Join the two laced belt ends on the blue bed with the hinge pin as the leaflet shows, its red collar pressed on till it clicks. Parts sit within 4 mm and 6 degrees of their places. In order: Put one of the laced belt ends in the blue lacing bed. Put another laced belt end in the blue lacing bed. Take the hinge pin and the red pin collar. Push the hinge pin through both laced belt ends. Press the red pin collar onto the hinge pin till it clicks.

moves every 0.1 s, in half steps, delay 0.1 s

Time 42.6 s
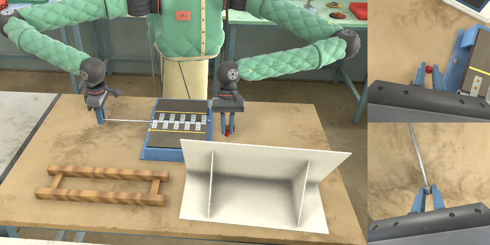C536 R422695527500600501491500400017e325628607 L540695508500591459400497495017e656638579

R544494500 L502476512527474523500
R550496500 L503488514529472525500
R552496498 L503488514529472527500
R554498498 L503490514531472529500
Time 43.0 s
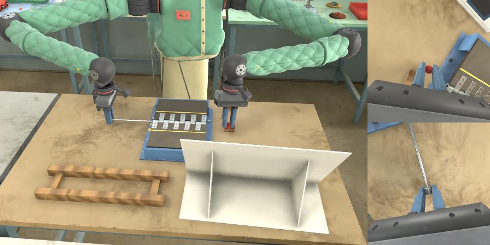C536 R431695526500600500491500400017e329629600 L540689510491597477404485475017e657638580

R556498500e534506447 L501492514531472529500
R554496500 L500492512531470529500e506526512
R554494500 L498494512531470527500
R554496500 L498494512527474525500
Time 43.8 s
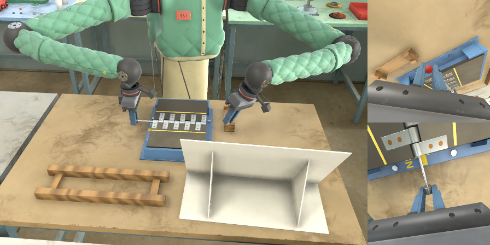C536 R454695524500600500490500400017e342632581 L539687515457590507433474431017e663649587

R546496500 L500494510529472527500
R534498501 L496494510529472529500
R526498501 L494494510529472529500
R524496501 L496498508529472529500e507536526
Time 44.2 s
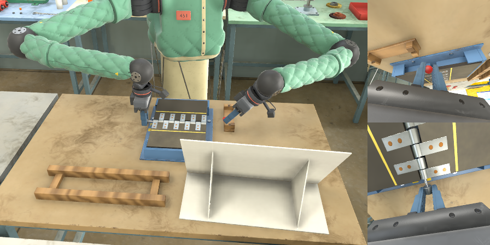C536 R463695523500600500490500400017e348633574 L539687516438577515454479414017e665656593

R520496501 L496498506527472527500
R514498503 L494500504525474525500
R506498504 L490504504523474525500
L484514503519478523500
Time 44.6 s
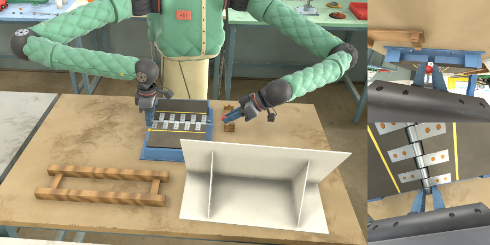C536 R467695523500600500491500400017e351634571 L537687518421560515476492403017e668663600

L476524503515482519500
L472526503507488514500
L474524503502492508500
L486514503500496504500
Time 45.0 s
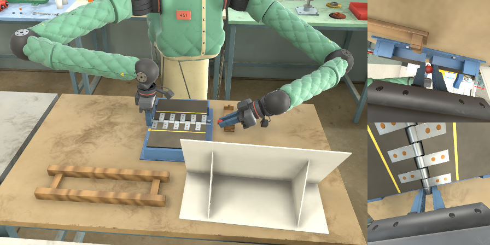C536 R467695523500600500491500400017e351634571 L532692518412547509490501401017e668672604

hold
hold
hold
L500498502
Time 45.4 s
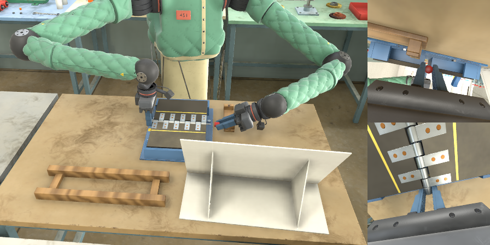C536 R467695523500600500491500400017e351634571 L530694518411545508492501400017e667674604

L496496500500500502500
L492494500500500506500
L492496502
L492498502
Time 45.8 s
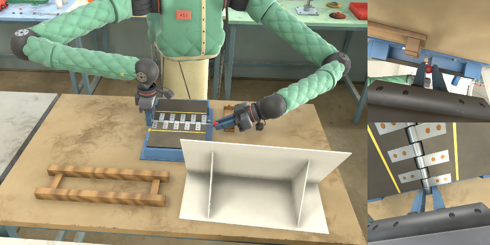C536 R467695523500600500491500400017e351634571 L529694518410543508492501400017e666675604

L490498502
L490498504
L492498504
L492496502
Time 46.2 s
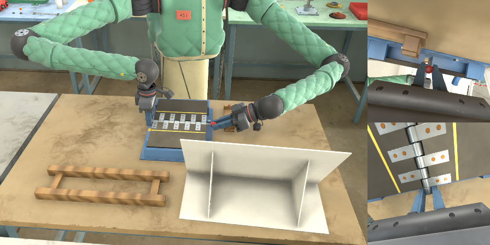C536 R467695523500600500491500400017e351634571 L527694518410543508492501400017e665675603

L492496502
R504498504 L492498502
L492498502
R506498504 L492496502
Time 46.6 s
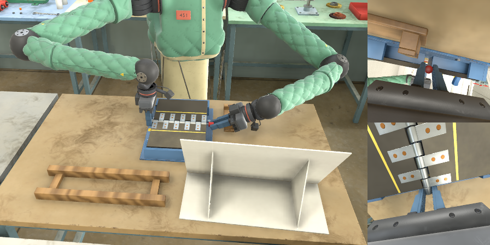C536 R467695523499600500491500400017e351634571 L524694518410543508492501400017e664676602

L492496502
R508498504 L492498502
L490498502
L492498502
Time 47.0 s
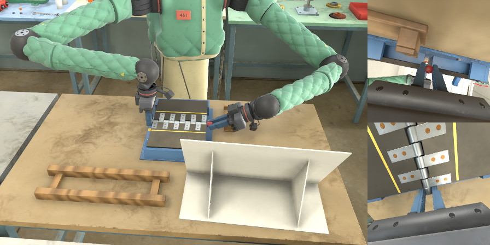C536 R467695523499600500491500400017e351634570 L523694518410543508492501400017e663676602

hold
hold
R506498504 L496498502
R506498502500500500521 L498498502500500502521
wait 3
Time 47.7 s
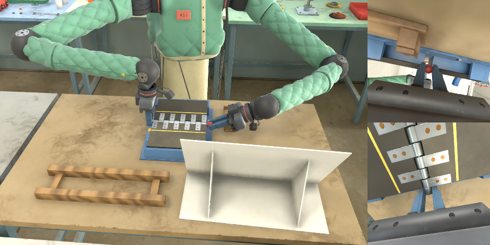C536 R468695523499600501491500400023e352634570 L523694518410543508491501400022e663676601

R500494502 L504496502
R498478502 L516488501
R494462502 L532480501
R488448504 L544468500
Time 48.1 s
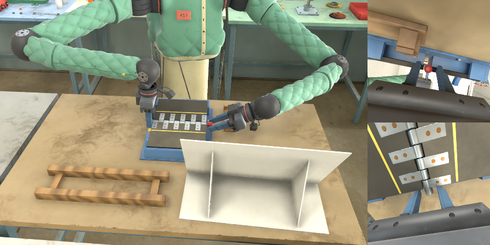C536 R468693523499600501491500400038e352633570 L524693518410543508491501400038e664676602

R478438505e486474511 L548452498e520474507
R456438506e473470525 L540430498
R436442506 L530416499
R430448507 L522414501
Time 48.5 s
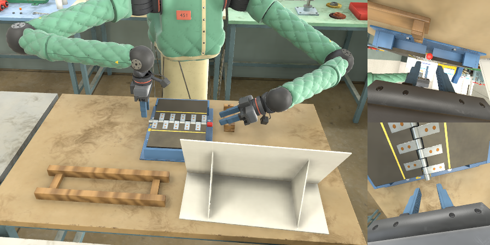C536 R462681524499600500491500400038e347627575 L534683517410543508492501400038e669670604

R432452505 L520416501
R446462504 L518436499
R464472503 L512454500
R484484503 L506476502
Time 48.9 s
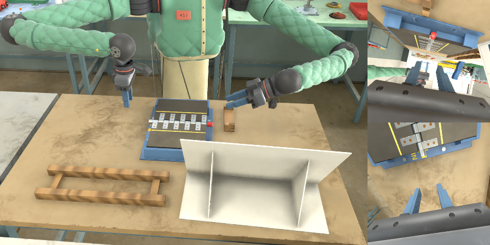C536 R448672525499600500491500400038e338624585 L538667517410543508492501400038e672663604

L504490502
hold
L500496502498500500500
R500496504 L500496504
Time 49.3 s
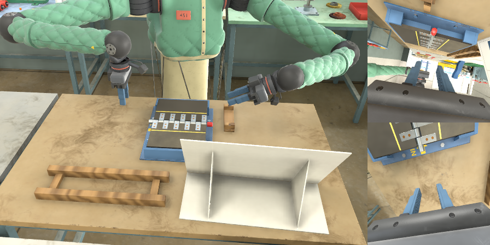C536 R446670525499600501491500400038e337623587 L539664517410543508491501400038e672662604

hold
hold
hold
hold
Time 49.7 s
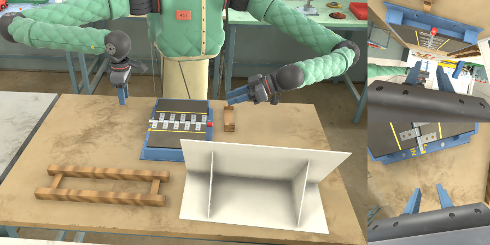C536 R445670525499600500491500400038e337623587 L539664517410543508491500400038e672662604

hold
hold
hold
hold
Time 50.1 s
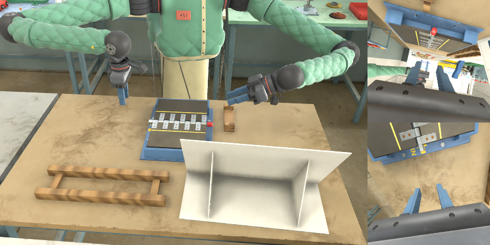C536 R445670525499600501491500400038e337623587 L539664517410543508491500400038e672662604

hold
hold
hold
hold
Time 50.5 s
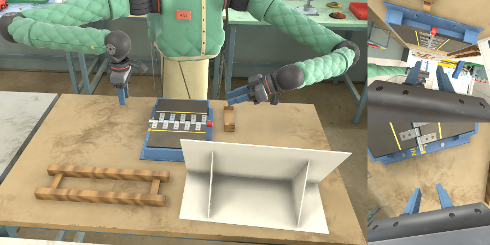C536 R445670525499600501491500400038e337623587 L539664517410543508491500400038e672662604

done
